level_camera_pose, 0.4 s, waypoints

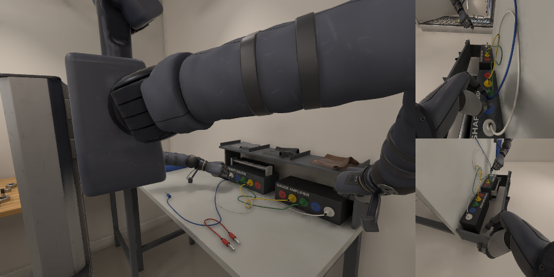R 420 263 515, 68 62 41, -51 0 86, 12, tips 14 28 124, 15 66 125, 7 43 74, -10 40 66, -22 39 60. L 103 377 1015, 74 58 32, -57 31 76, 1, tips 16 -35 124, 16 -58 126, 7 -45 62, -10 -43 56, -22 -42 50. Base. Camera 432, 0 15 99, 100 2 0
R605566379568562541449500586012t500500500i500500500m500500500r500500500l500500500 L526594504574558532443531576001t500500500i500500500m500500500r500500500l500500500 B500500500

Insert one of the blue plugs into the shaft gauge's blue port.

Rm500501500r500500499 L526596504574558532443531576000t501483494i503516494
